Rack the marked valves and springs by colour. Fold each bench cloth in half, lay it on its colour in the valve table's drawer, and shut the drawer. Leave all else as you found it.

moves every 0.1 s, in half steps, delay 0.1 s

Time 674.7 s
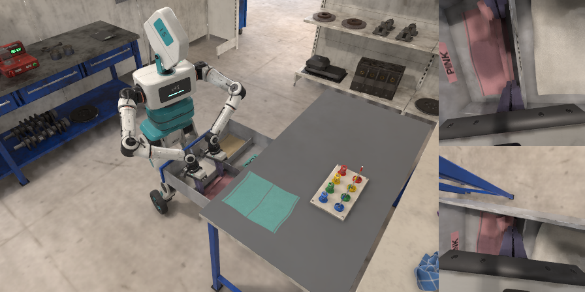C543 R470839518519597485426524563002e386748522 L498839552519597484426525563002e522729610

hold
R498498499500500503500 L500500500502500501500
R499496502502500504500 L500498500503500503500
R499496502505500504500 L500496503505500504500
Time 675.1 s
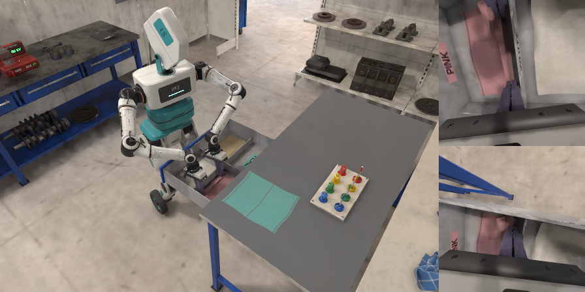C543 R469838518517597486425522563002e387748522 L498838552518597485426523563002e522729611

R499496502505500504500 L499496502505498507500
R499496502505500507500 L500496500505500507500
R500496500505500507500 L499496502506500505500
R500494500503500505500 L499496502505500504500
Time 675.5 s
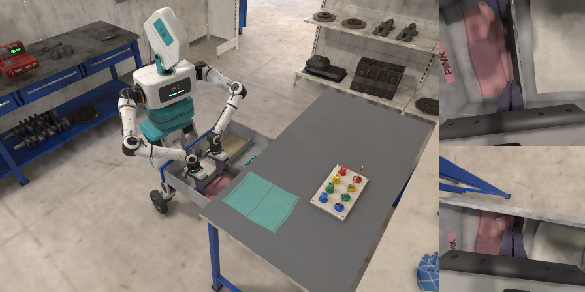C543 R469838519514598489425518563002e388748522 L497837552514598488425518564002e523729611

R497494500503500505500 L499496502503500505500
R497496500503500505500 L499498502503500505500
R499498502503500505500 L499498502505500504500
R499498502503500505500 L500498503505500504500
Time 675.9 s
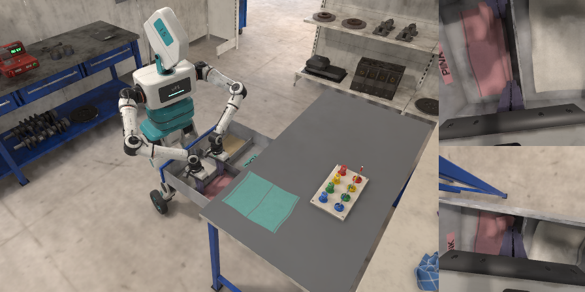C543 R469837519510599492424512564002e391747522 L497837552510599492424513564002e524730612

R499498502503500505500 L499496502505500504500
R497498503505500504500 L499496502505500504500
R495498503503500503500 L496498502505500504500
R492498504502500504500 L495498503502500504500
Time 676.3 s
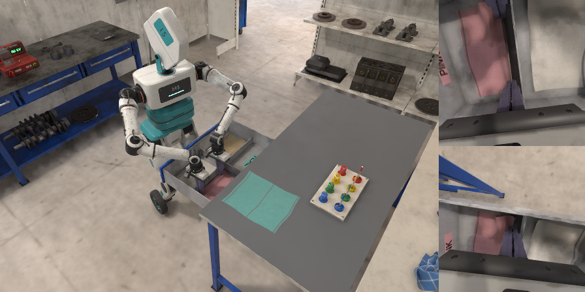C543 R469836519507600495424509564002e392747522 L497836553507600495424509565002e524730612

R492498504502500504500 L495500506502500504500
R493500505503500503500 L495500506
R493500505503500503500 L495500506503500503500
L496500505
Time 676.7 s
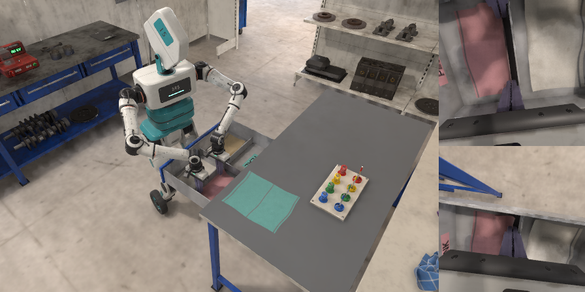C543 R467836520504600497423505564002e392746522 L495836554504600496424506565002e525730613

hold
hold
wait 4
R501504498 L503506500
R501510498 L504512498
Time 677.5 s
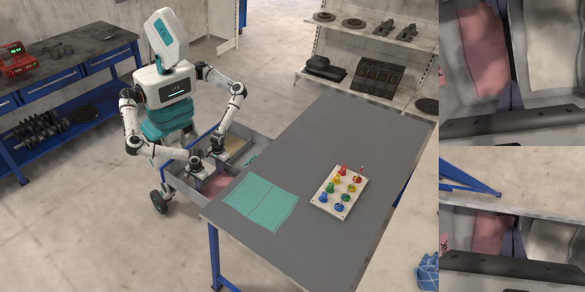C543 R467836520504600497424505564002e392747522 L495836554504600497424505565002e524731613

hold
hold
L502500501
hold
R501500498500500500515 L502500501500500500514
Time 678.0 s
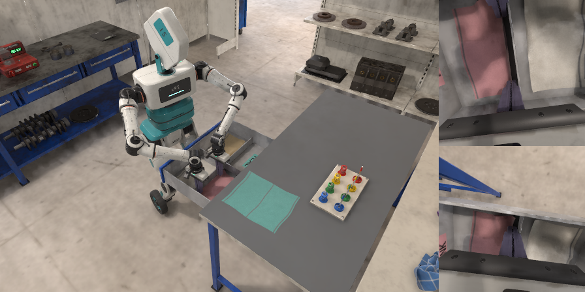C543 R467837520504600497423505564002e392747523 L496838554504600497424505565002e524732613

R500500497500500500508 L500500500500500500508
R498500499
hold
hold
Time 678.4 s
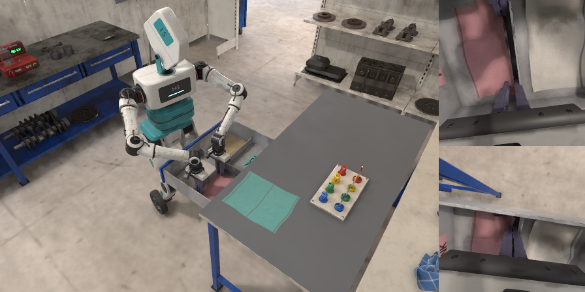C543 R467837520504600497424505564002e392747523 L496838554504600497424505565011e524732613

hold
hold
hold
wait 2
R502492501 L500492500
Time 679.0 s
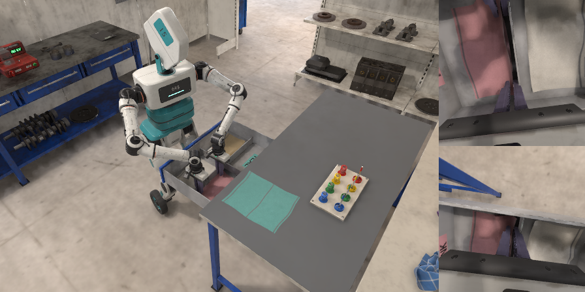C543 R467837520504600497424505564009e392747523 L496838554504600497424505565010e524732613

R502484501 L500484500
R500476500e499480494 L503476500e503480500
R500474497500500503500 L503472500502500501500
R500470497 L503470500
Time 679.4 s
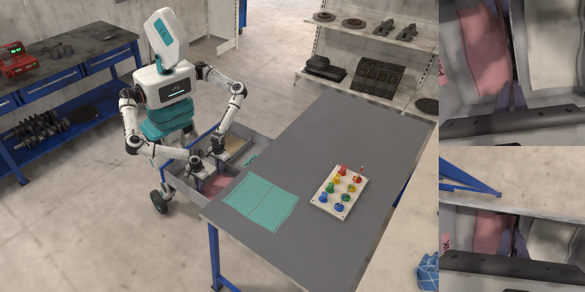C543 R467834520504600497423505564010e392745522 L496834554504600496424505565010e525729613

R501468498 L501470498
R501464498502500501500 L500464497502500501500
R503460497 L500456497
R505452494502500501500 L500450497502500501500
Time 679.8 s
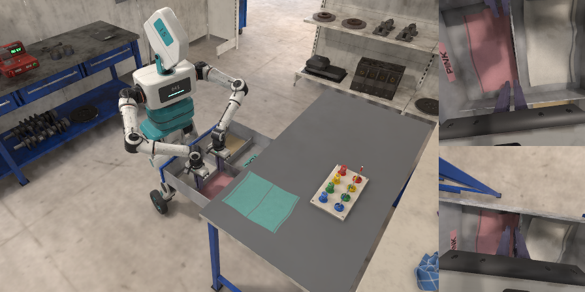C543 R467827520503600498423504564010e393741521 L496827553503600497424504565010e526725614

R505444494503500503500 L502442494503500503500e500466503
R504442493 L504442495
R502444494 L502444494502500501500
R502450494500500503500 L502452494503500503500
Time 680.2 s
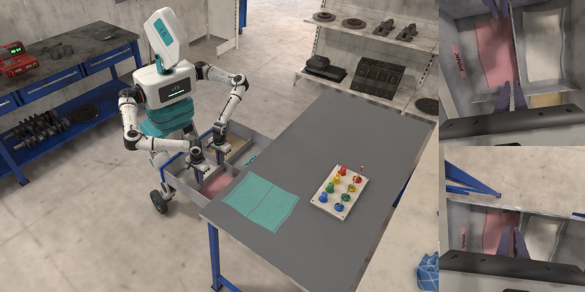C543 R468815518502600499423502564010e393736520 L497815552502600499424502565010e527719615

R501460496 L501460496
R501470496502500501500 L501470496
R500478497 L503480497
R500488497 L503490497
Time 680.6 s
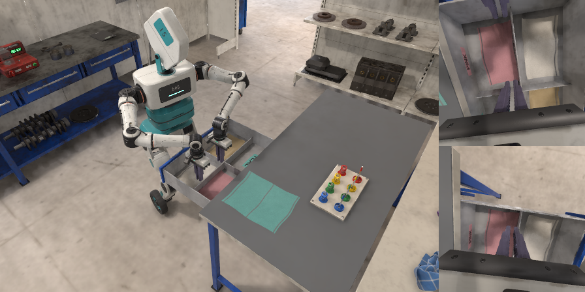C543 R469805517501600500423501564010e393731520 L497805551501600500424501565010e527715616

hold
hold
hold
R502492504502502501500 L502492501
R502482507502504501500 L506480502500502500500
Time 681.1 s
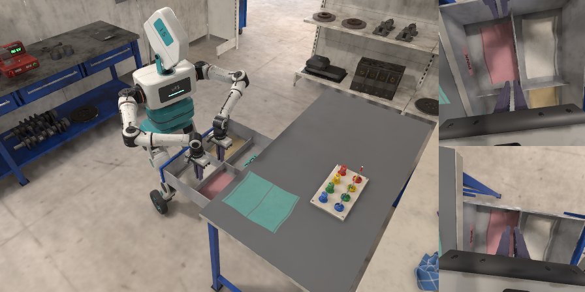C543 R468804517500600500423500564010e394730520 L497804551501600500424501565010e527714616

R503466513500506500500 L509466505500506500500
R502454517500508500500 L512456507500508500500
R505448522500512500500 L519448511500512500500e511470522
R506450531500516500509 L525448513502516501509e512472526
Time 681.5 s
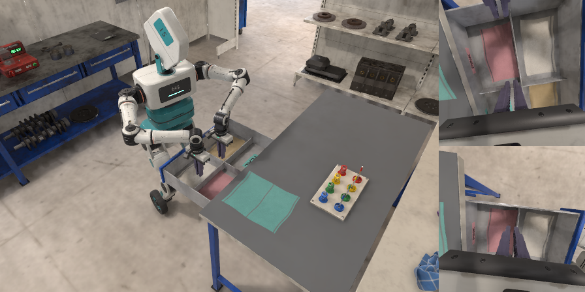C543 R469796520500600500427500568010e394726520 L500796552501600500427501569010e529709620

R511460537500518500500 L527462517502518501500e514482524
R514474540499518502516 L532476518500518500517
R515484541500518500500 L534484518500518500500
R514490540502520501511 L534490518500518500506
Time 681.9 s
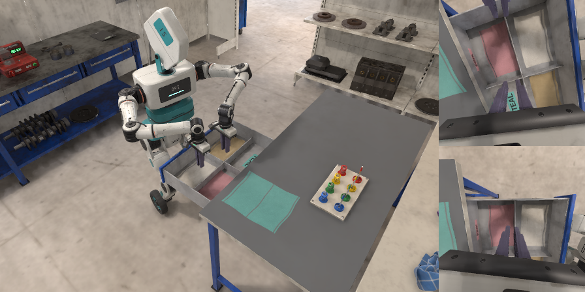C543 R471789527500600500436500577022e396723521 L505789556500600500436500577027e531707624

R515492541502520501500 L530492517500520500500
R517494542500518500507 L528492516500520500507
R517492542500518500500 L528492516500518500500
R516490540500518500508 L528492516501518498508
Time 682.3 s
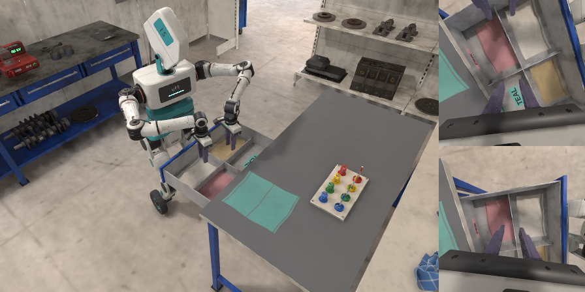C543 R475787537500600500448500585040e401722522 L512787559500600499448500586040e535707630

R515490536500516500500 L527492515501516498500
R511494530500514500500 L522492511500514500500
R509496523501510498500 L516496508500512500500
R507498516501506498500 L512498505500508500500e501494506
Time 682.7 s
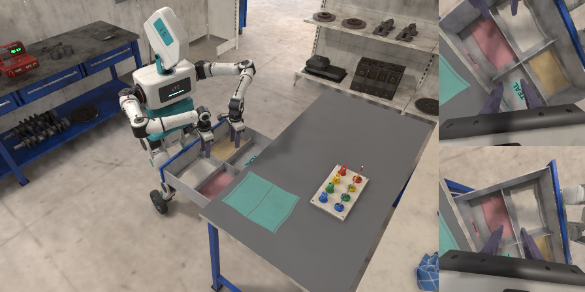C543 R478785544500600500459500591048e406721524 L518785562500600500459500591048e537707634

R504498508500504500500
hold
hold
L500500500
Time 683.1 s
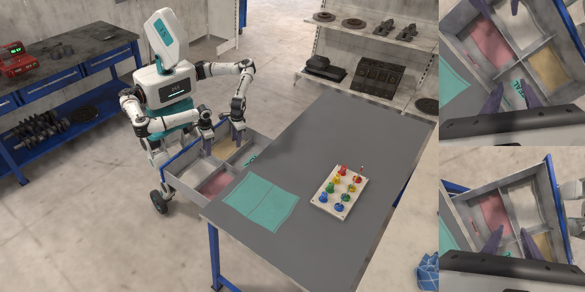C543 R479784547500600500462500593048e407721525 L519785563500600500463500593048e538707635

hold
B499500496
B498500489
B497500481
B496500474
L498500499 B495500467
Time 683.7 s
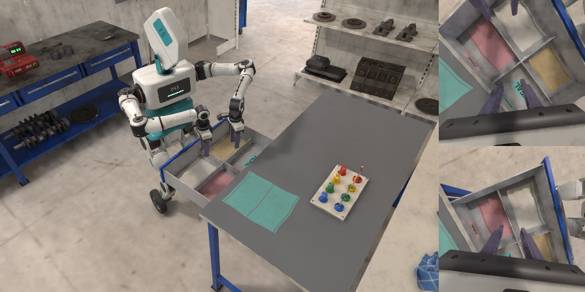C543 R474784545500600500466500594048e400721526 L516785560500600500467500594048e536707630

R497500500 B494500460
B493500453
R498500499 B492501447
B492501442
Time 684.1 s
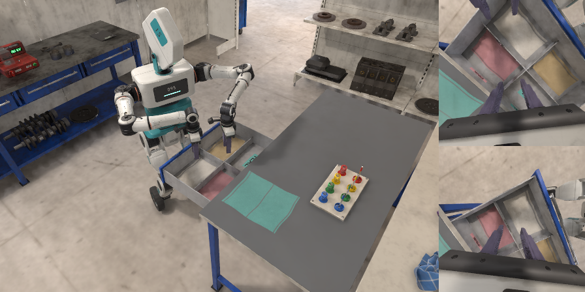C543 R461784541500600500477500597048e387721530 L504785551500600500477500597048e533707619

B491501436
L498500499 B490500432
B489500428
B488501425
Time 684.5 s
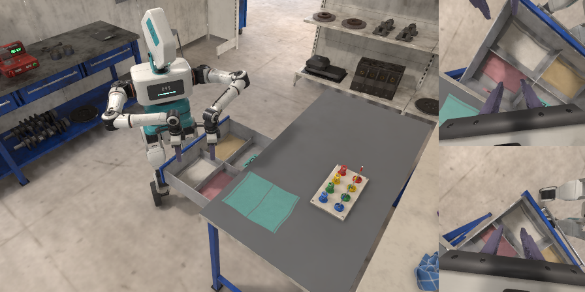C543 R439784537500600500496500600048e364721541 L483785538500600500496500600048e525707600

B488501422
B488501420
B488501418
B488501418
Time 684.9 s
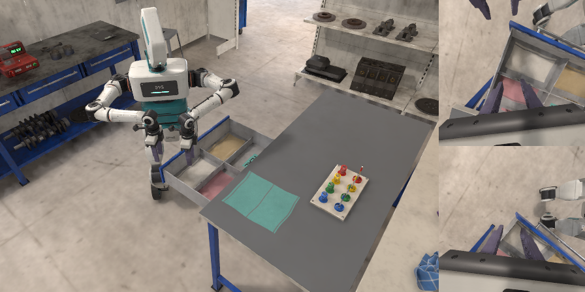C543 R411784539500600500520500598048e339721560 L454785530500600500520500598048e509707579

R499500502 B488501418
B488501419
B488501421
B489501424
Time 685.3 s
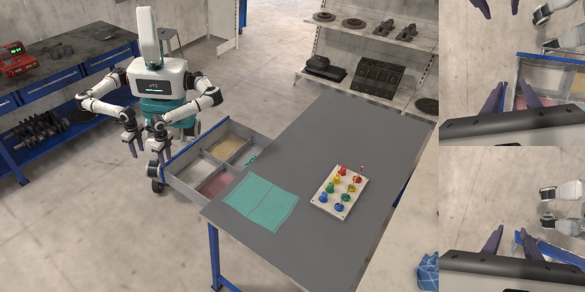C543 R379784549500600500547500588048e314721594 L418785528500600500547500588048e482707559

B489501426
R501500498 B489501430
B490500434
B491500439
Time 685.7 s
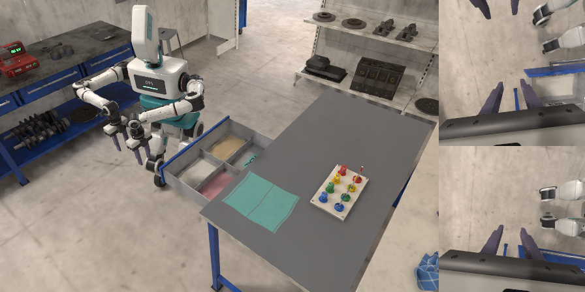C543 R357784563500600500565500576048e304721621 L390785535500600500566500576048e460707550

B492500445
B493501451
B494501457
R501500498 L501500498 B494500463
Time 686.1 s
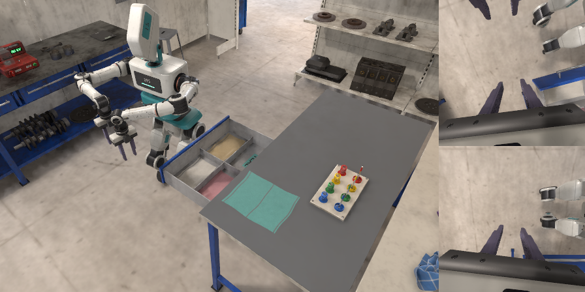C543 R344784575500600500576500565048e301721637 L373785542500600500576500565048e447707548

B495500470
B497500478
L501500498 B498500486
R501500498 L503500497 B499500493
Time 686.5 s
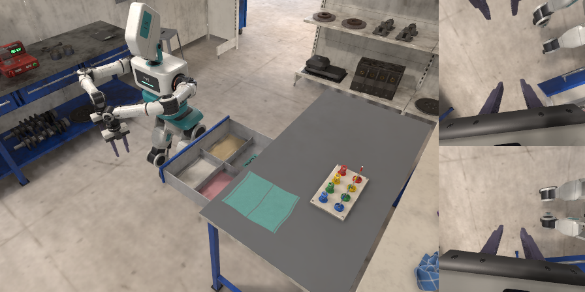C543 R337784584500600500582500557048e300721650 L362785548500600500582500557048e436707547

L503500500 B503500498
B510500501
B519500501
B528500500
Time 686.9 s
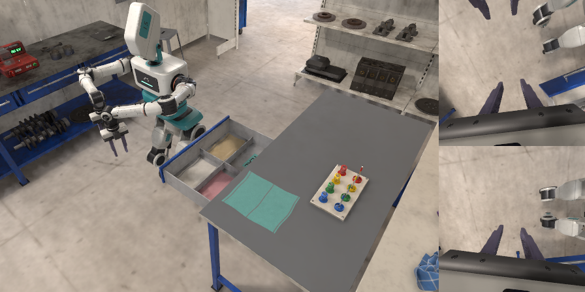C543 R335784583500600500582500557048e297721647 L360784547499600499582501557048e433707543

B536500499
B544500500
B551500500
B556500500
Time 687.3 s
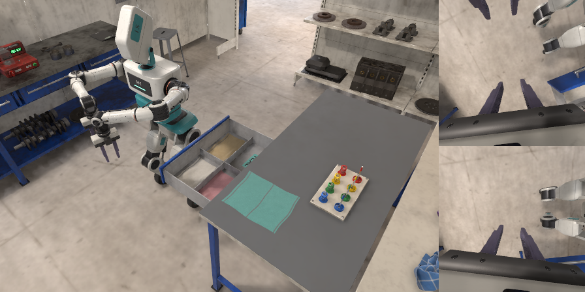C543 R326784572500600500582500557048e289721637 L351784536499600499582501557048e425707533

B560500500
B564500500
B567500500
B568500500
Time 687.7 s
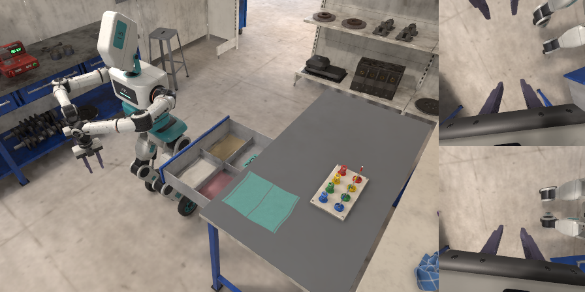C543 R308784552500600500582500557048e271721617 L333784516500600500582501557048e408707513

B568500500
B567500500
B564500500
B561500500
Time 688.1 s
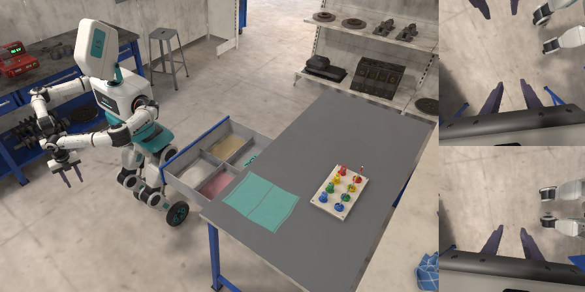C543 R286784526500600500582500557048e247721589 L311785490500600500582500557048e383707485

B556500500
B551500500
B544500500
B537500500
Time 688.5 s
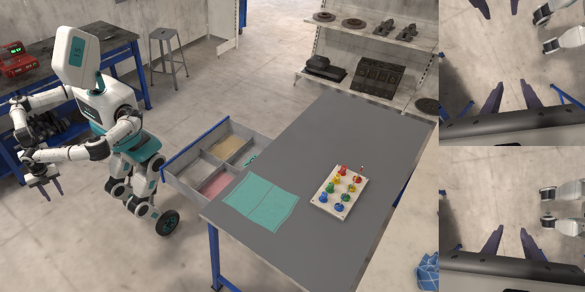C543 R270784507500600500582500557048e232721571 L295785471500600500582500557048e368707467

B529500500
B520500500
B511500500
B504500501
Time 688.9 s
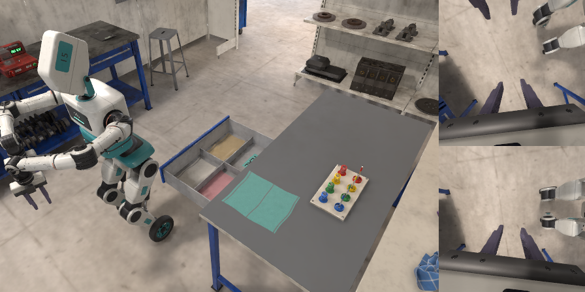C543 R263785499500600500582500557048e227721565 L288785463500600500582500557048e363707461

B502500505
B504500511
B508500518
B512500525
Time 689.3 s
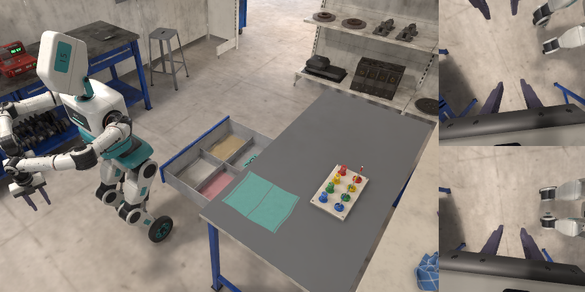C543 R264784496500600500581500559048e226721559 L290785460500600500581501558048e365707459

R501502498 B514500532
L501500498 B517501538
R501500498 B519501543
B521501549
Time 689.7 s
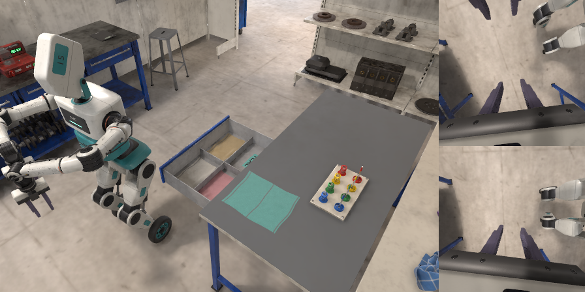C543 R270784483500600500574500567048e225721540 L299784450500600500575501567048e375707457

B523501554
B526501559
B528501564
B529502568
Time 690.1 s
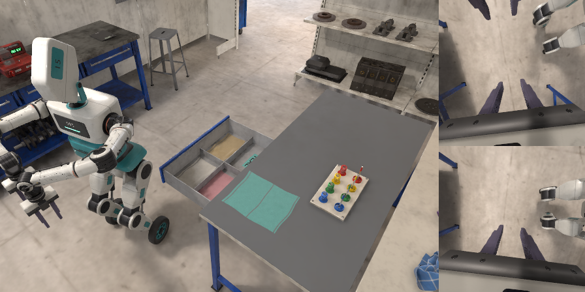C543 R279784466500600500564500577048e226721519 L313784438500600499564501577048e386707456

L503500500 B531502572
R503500500 B532502575
B533503577
B534503579
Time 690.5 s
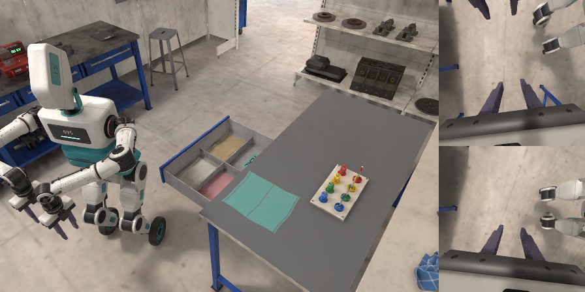C543 R302784441500600500542500591048e239721474 L342785422500600500543501590048e410707459

B535503581
B536502583
B536502583
B536503583
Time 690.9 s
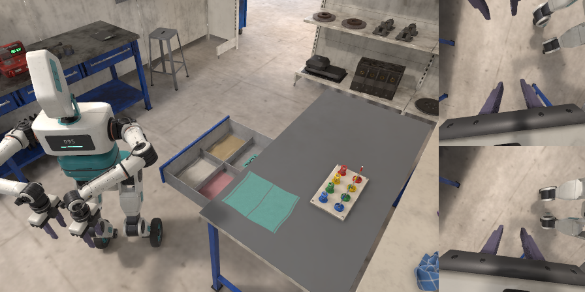C543 R330784422500600500518500598048e261721439 L373785414500600499519501598048e430707467

B535503582
B535503581
B534502579
B533502577
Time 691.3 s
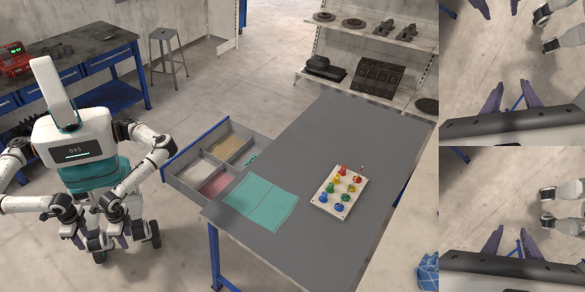C543 R358785412500600500496500600048e283721417 L402785414500600499497501600048e444707476

B532502575
B531502572
B529502568
B528502563
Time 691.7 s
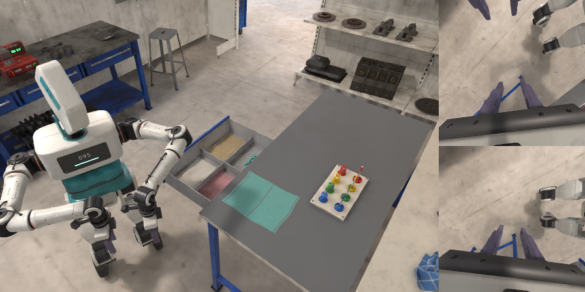C543 R392785409500600500471500596048e322721392 L434785422500600499471501596048e460707494

B526502559
B523501554
B521501549
B518501543
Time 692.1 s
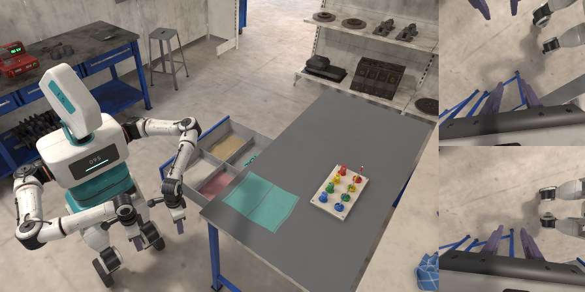C543 R416785412500600500454500589048e349721383 L455785432500600499455500589048e467707507

R498500499 L498500499 B516500537
L498500499 B513500531
B511500525
B508500518
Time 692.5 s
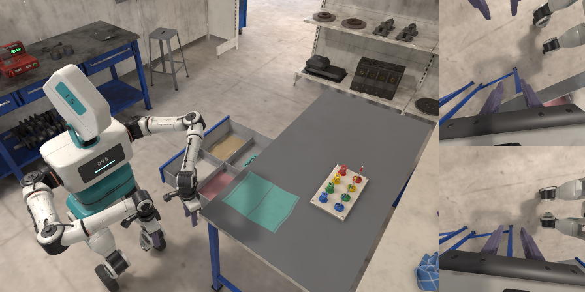C543 R428785415500600500446500584048e362721380 L465785439500600500446500584048e469707513

R498500499 L498500499 B505500511
hold
hold
hold
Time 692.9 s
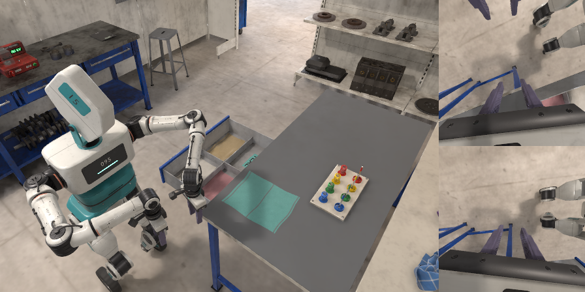C543 R433785416500600500443500582048e367721379 L469785441500600500443500582048e470707516

hold
hold
B502500503
B510500512
B521500526
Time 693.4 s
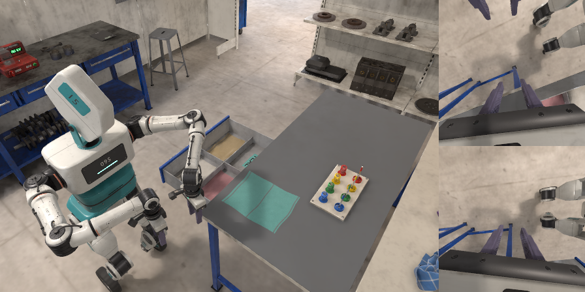C543 R433784416500600500442500582048e368721379 L469785442500600500443500582048e471707516

B532501541
R504502501 L504502501 B542502553
B549503562
L502502501 B554503568
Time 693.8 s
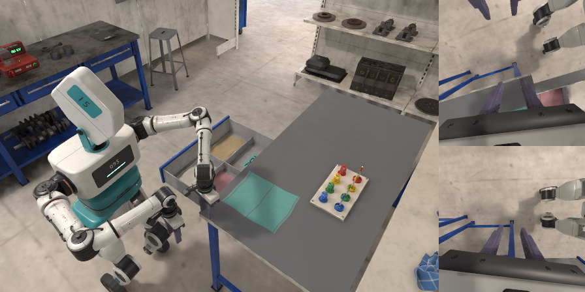C543 R452784419500600500433500575048e392721374 L484784448501600500434501575048e478707522

B556504571
B556504570
L500500503 B553503567
B548503561
